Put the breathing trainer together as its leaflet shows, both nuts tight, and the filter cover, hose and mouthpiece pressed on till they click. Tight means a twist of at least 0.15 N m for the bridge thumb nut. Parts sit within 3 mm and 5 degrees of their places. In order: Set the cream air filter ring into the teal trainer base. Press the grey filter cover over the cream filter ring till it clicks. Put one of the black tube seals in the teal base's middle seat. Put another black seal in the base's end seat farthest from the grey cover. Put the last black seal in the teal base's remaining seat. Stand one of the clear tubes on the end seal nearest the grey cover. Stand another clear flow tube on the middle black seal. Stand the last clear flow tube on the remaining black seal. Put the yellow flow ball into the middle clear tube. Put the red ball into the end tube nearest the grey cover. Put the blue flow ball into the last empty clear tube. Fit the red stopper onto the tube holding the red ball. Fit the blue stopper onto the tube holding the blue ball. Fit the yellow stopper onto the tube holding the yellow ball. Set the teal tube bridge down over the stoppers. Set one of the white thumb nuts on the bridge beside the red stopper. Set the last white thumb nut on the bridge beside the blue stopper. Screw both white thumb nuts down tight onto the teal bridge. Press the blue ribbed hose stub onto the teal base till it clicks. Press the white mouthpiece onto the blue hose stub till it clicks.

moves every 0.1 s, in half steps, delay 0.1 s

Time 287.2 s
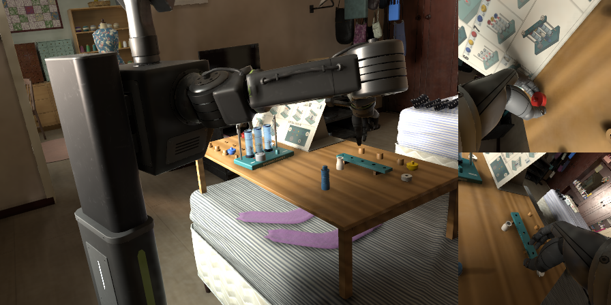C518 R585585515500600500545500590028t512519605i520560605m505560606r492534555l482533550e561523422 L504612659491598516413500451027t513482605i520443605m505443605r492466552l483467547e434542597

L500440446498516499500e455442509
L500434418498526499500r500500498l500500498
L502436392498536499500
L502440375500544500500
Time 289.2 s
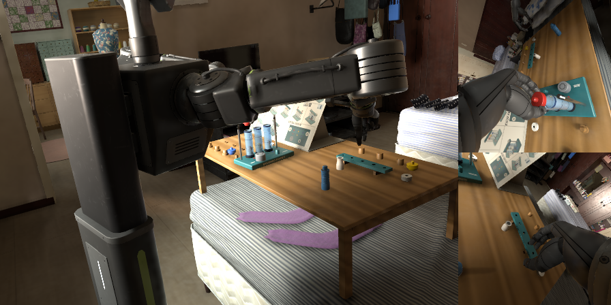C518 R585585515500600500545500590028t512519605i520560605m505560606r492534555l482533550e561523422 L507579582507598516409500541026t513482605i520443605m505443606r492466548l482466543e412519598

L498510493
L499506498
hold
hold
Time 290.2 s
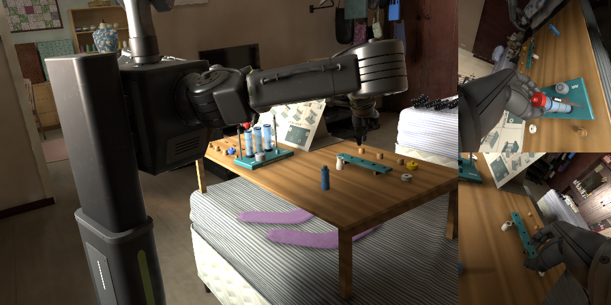C518 R585585515500600500545500590028t512519605i520560605m505560606r492534555l482533550e561523422 L507581581508598516409500542026t512482604i520443605m505443606r491465547l482465543e412520598

L494512500
L496512499
L498514499
L498514499
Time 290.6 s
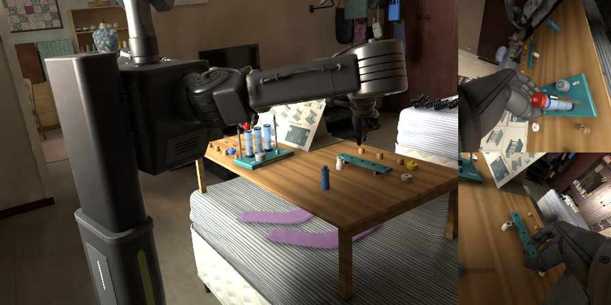C518 R585585515500600500545500590028t512519605i520560605m505560606r492534555l482533550e561523422 L507583581511597522409501542026t512482604i520443605m505443606r491465547l482465543e411520598

L498514499
L498514499
L498514499
L499512498
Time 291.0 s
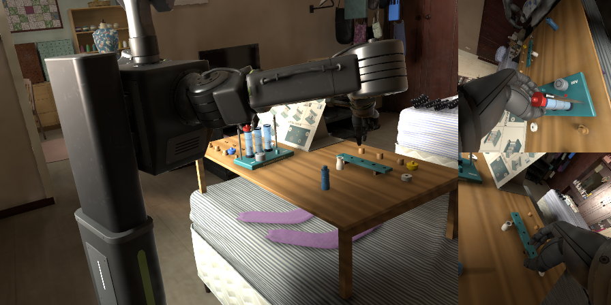C518 R585585515500600500545500590028t512519605i520560605m505560606r492534555l482533550e561523422 L507585582511597522409501542026t512482604i520443605m505443606r491465547l482465543e411521598

hold
L498500499
L498498499
hold
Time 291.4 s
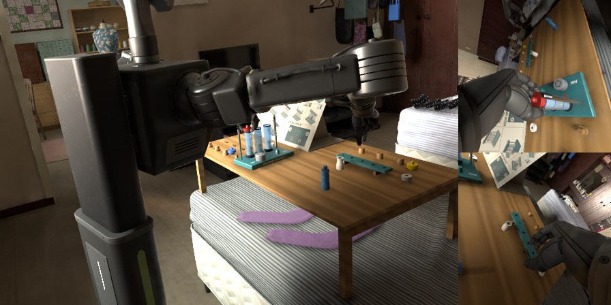C518 R585585515500600500545500590028t512519605i520560605m505560606r492534555l482533550e561523422 L507586581512597523409501542026t512482604i520443605m504443606r491465547l482465543e412522598

hold
hold
hold
L498500499t501487498m500507497r500499500
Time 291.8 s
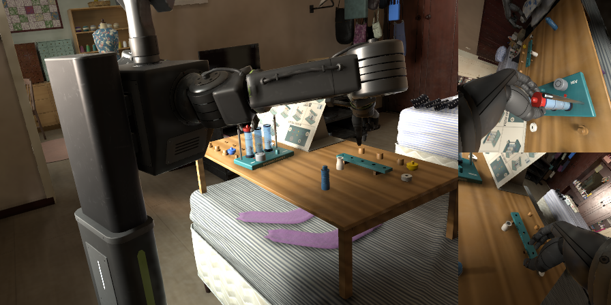C518 R585585515500600500545500590028t512519605i520560605m505560606r492534555l482533550e561523422 L507586581511597522409501542026t512482604i520443605m504443606r491465547l482465543e412522598

Lt500494499i500503499m500504498
Lt500500499i500499500m500499500r500501500
Lt500501500r500501500
Lt500501500i500498500m500498500
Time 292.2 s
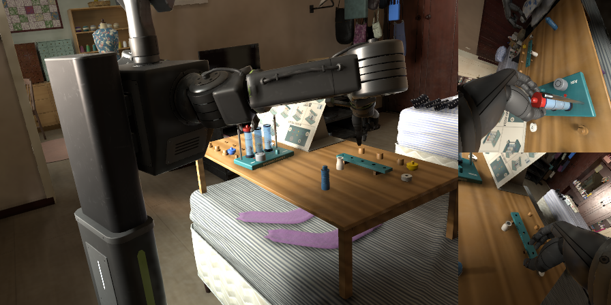C518 R585585515500600500545500590028t512519605i520560605m505560606r492534555l482533550e561523422 L507586582511597522409501542029t512483604i520442605m504442605r491465547l482465543e412522598

Lt500502500i500498500m500498500
Lt500503500i500497500m500497500
Lt501506500i500492500m500491500r500500502l500502502
Lt501503500r500501505l500501504
Lr500501504
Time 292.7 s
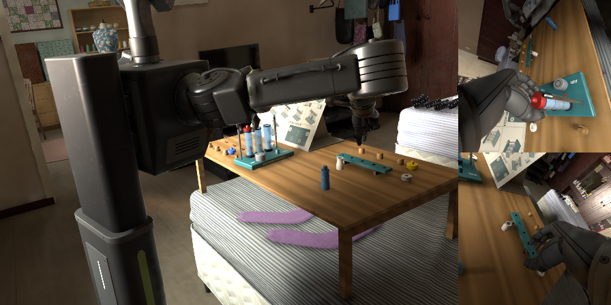C518 R585585515500600500545500590028t512519605i520560605m505560606r492534555l482533550e561523422 L507586582511597522409501542037t512487604i520438605m505437606r491465548l482466543e412522598

Ll501500502
L499492498m501500499r500500502l500500501
L499482498m501501500l500500501
L498466499498496499500r500500502l500500501
